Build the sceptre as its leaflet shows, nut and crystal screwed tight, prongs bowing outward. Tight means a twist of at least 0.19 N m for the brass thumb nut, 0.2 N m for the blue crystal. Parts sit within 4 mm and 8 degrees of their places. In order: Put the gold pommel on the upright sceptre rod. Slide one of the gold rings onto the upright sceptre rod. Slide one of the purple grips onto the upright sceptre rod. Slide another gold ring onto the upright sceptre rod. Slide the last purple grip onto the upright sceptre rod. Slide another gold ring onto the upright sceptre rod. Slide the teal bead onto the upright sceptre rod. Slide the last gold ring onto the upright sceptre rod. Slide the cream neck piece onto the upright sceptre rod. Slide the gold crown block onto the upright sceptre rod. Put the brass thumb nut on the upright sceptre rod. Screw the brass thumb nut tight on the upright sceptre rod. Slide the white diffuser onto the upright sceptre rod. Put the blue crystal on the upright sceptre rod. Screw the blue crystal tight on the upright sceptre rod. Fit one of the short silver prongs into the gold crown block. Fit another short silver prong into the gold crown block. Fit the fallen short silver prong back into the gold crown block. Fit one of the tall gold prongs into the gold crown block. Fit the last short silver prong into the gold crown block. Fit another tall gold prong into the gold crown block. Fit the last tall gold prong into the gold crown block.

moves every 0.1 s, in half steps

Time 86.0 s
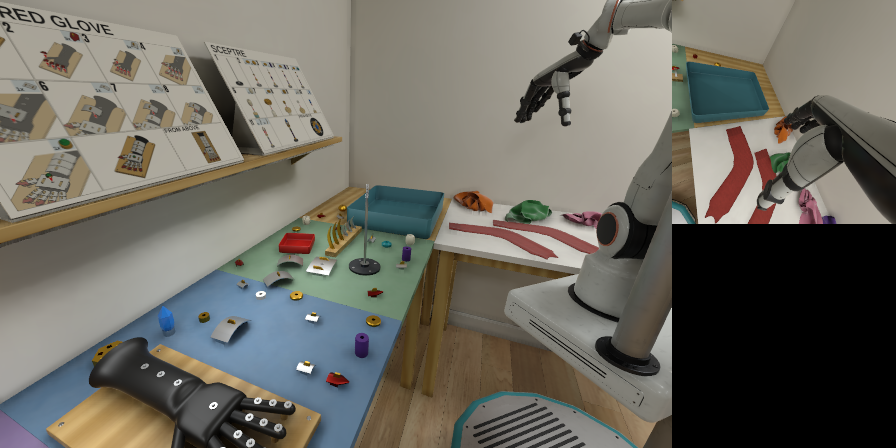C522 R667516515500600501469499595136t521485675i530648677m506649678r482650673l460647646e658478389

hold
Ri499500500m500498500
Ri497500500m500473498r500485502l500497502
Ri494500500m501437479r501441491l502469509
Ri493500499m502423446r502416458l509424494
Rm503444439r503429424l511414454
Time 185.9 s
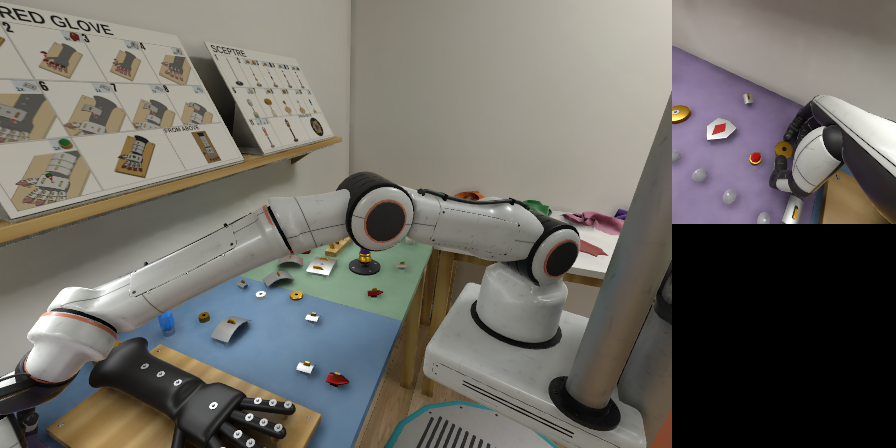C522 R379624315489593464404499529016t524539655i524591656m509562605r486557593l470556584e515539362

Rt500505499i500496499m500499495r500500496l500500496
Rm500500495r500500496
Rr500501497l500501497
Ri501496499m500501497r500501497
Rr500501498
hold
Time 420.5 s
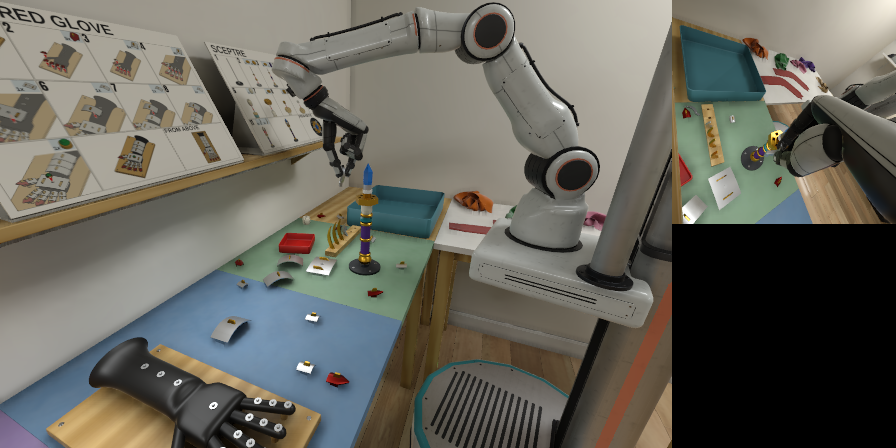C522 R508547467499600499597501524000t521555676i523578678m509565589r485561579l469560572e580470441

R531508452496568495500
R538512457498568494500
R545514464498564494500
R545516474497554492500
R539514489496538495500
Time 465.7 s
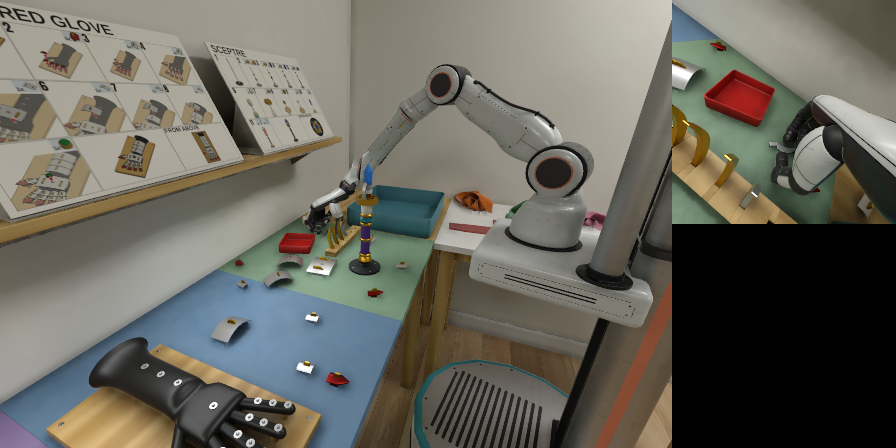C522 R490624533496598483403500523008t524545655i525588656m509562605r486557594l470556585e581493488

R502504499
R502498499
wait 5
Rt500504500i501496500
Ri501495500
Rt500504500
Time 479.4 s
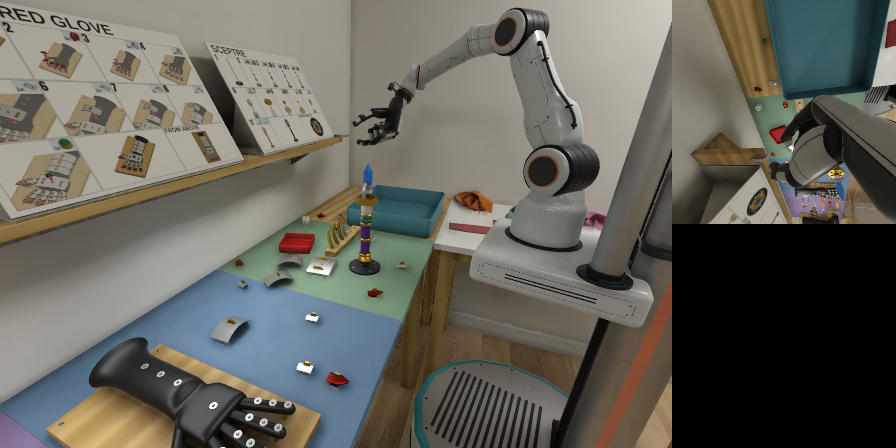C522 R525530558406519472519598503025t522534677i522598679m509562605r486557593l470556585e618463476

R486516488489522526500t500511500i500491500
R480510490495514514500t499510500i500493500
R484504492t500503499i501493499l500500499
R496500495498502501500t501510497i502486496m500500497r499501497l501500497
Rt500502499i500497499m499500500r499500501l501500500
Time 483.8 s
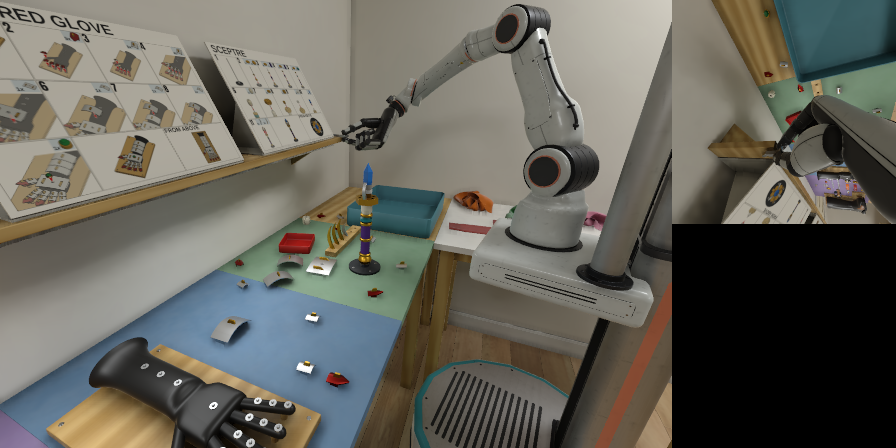C522 R513533555402506482506600497000t522555676i524578678m509562602r486557591l470556583e616462474

Rt502519493i503480492m500500495r500500496l501501496
Rt501517494i502483493m500500496r500500496
Rt501510497i501490497m500500496r500501496l501501497
Rm500500496r500501496l500501497
Rm500500496r500501496l500501497
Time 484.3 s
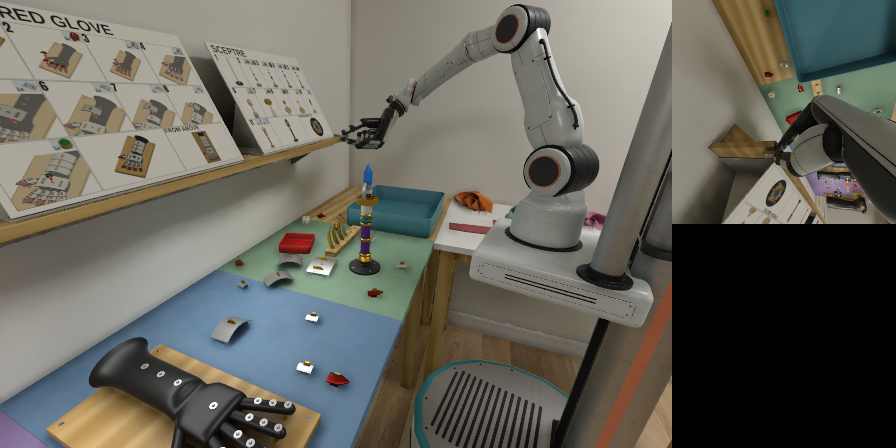C522 R513533555402506482506600497000t521554676i523578678m509562596r486558585l470557577e616462474

Ri502489496m500500496r500501496l500501497
Rm500500496r499501496l500501497
R503494498502498499500
R512474493501494494500m500501497r499502498l500501498
R526456485503490488500
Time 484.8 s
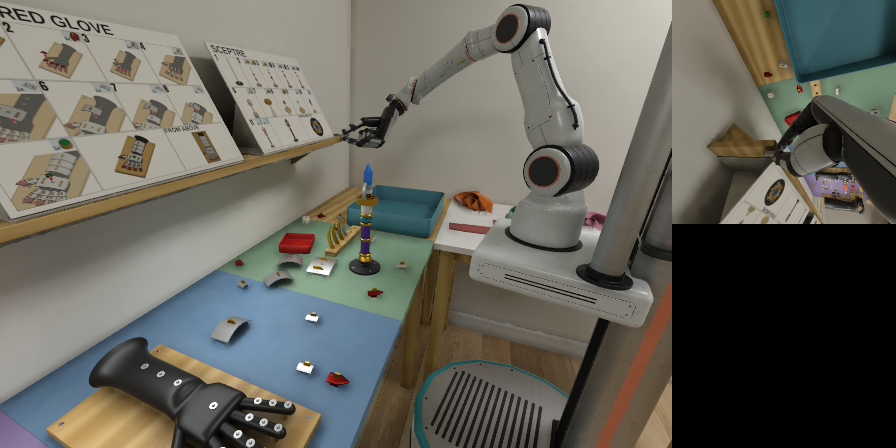C522 R514531555402507480508600497000t521554676i523578678m509562591r486559580l469559573e616462474

R547456470506478475500t502512496i502488496m500502498r500502499
R560468453510464463500t502515495i502486495m500501499
R553478441515458456500t502517494i503483494
R537484430518454457500t502519493i503481492
R524488422519452458500t503522492i504478491
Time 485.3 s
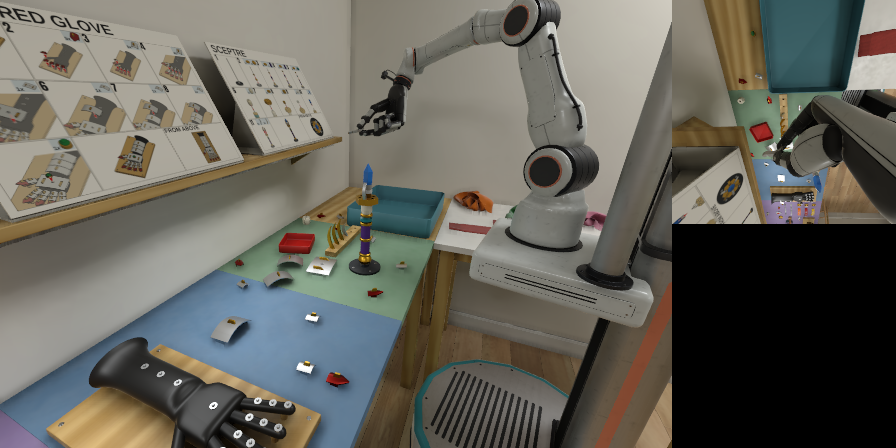C522 R528525540420541456538591515000t521555676i523578678m509564589r486561580l469559572e617459468

R519492421521452462500t503524491i504476490
R514492418525450464500
R512494416528450464500
R510496413531452467500
R512496412533452471500
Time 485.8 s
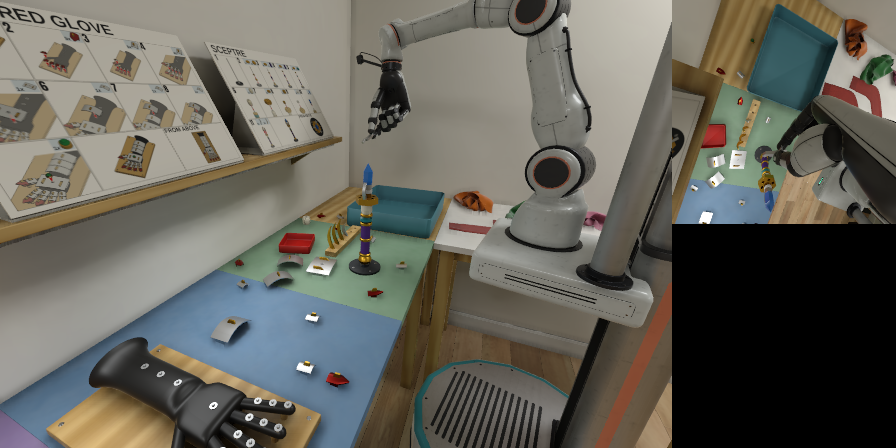C522 R534526518461574445550567555000t521555676i523577678m509564589r486561580l469559572e616455455

R511498407535450474500
R511498407536452475500
R512500406539452479500
R512500406540452483500t503521493i504479492
R515502406540454487500t502513496i502487495r500501499l500500499
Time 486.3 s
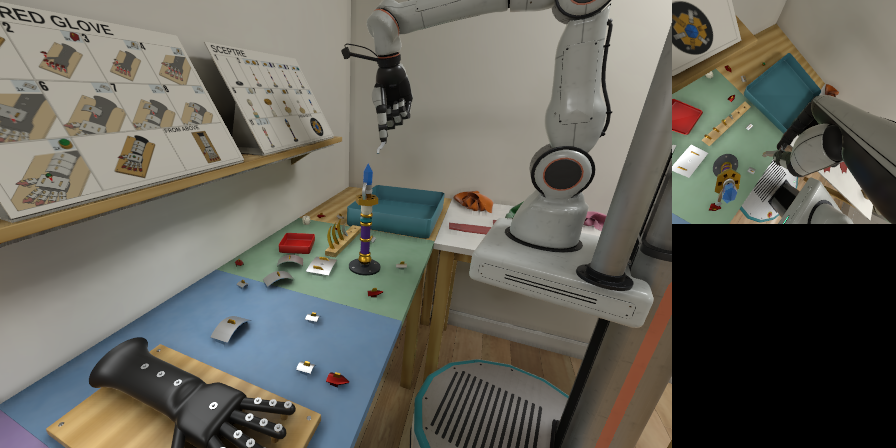C522 R539527494500595469526530592000t521555676i523578678m509564589r486561580l469559572e628451438

R516502408538454491500t502511497i502489496m500500499
R516504414536458495500t502510497i501489496
R514504425532462499500t502512496i502488496l501500500
R511504442523470500500t502515495i502486495
R511502462514480499500t502517494i503483494m500500501
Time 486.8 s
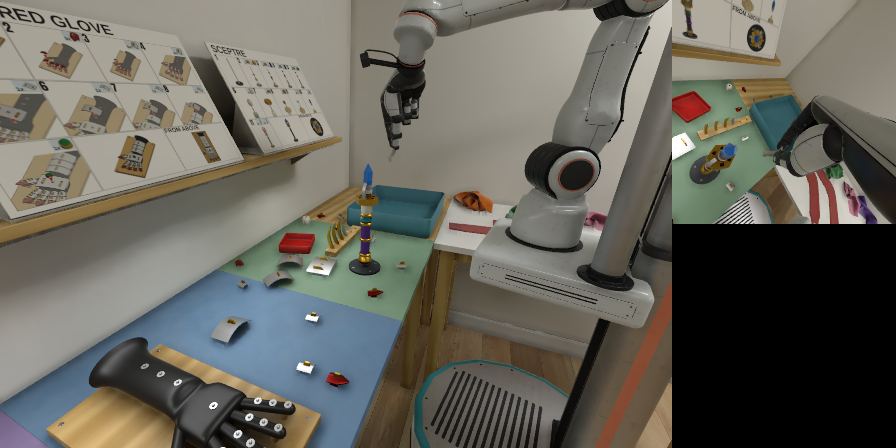C522 R543528474509599505491496599000t522554676i523578678m509564588r486561579l469559572e647452434

R507502480t502519493i503481492
R502502496500498500500t502517494i503483493
Rt502515495i502485494
R501498502497500500500t502510497i502490497m500500499
hold
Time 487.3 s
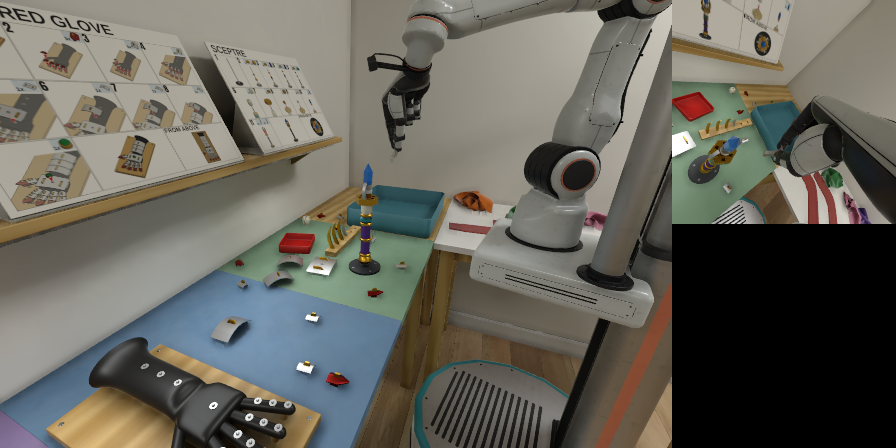C522 R544529472509599508486493599000t521555676i523578678m509564589r486561579l469559572e650452435

hold
R501500502
hold
R502500503
R501502504
hold
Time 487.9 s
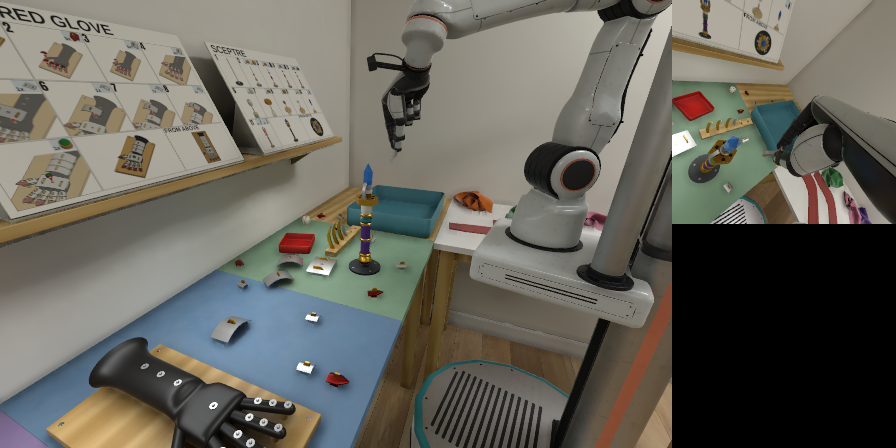C522 R544529472509599508486494599000t522554676i523578678m509564588r486561579l469559572e650452435

hold
hold
R498518501
R494542499500502503500
R492562499
R489572498500500503500t502513496i502486495m500500501
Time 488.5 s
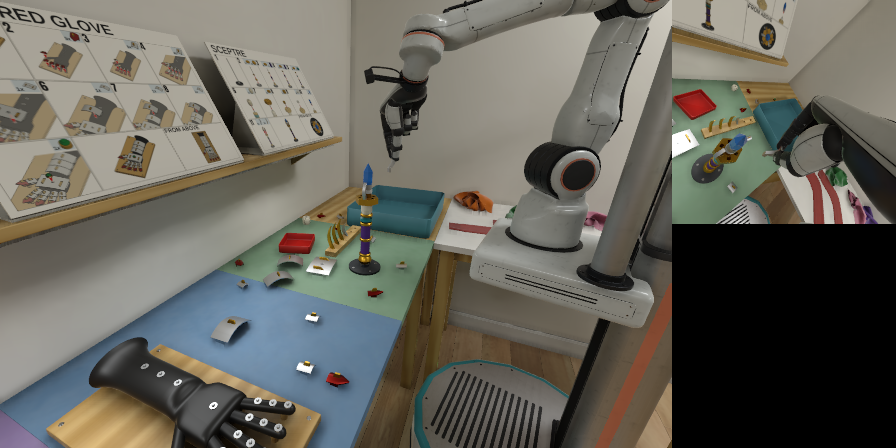C522 R542537472508599508487494599000t522554676i524578678m509564588r486561579l469559572e646452435

R484568499498500504500t502515495i502484494
R480556497t503518494i503481493
R479534496t503520493i504479492
R480518497t503523492i504477491
R489508498t503524491i503476490
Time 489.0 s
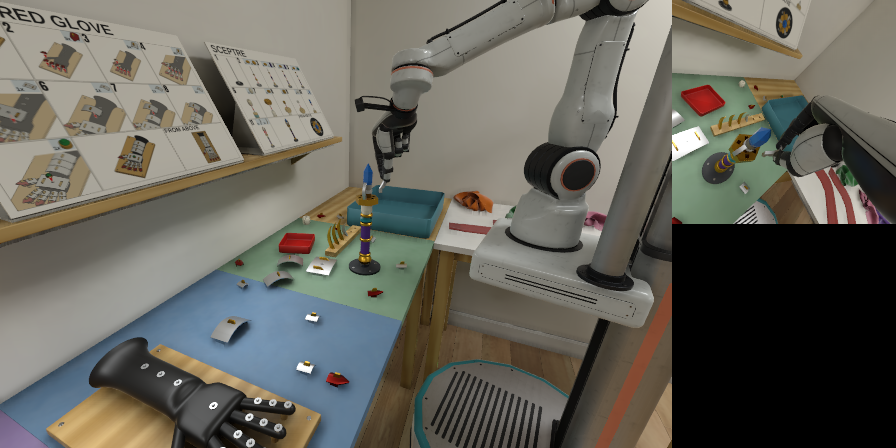C522 R537551471507600507487494599000t522555676i525577678m509564589r486561579l469559572e637451435

Rt502517494i501483493m500500499
R501498502t502510497i501490496
hold
hold
hold
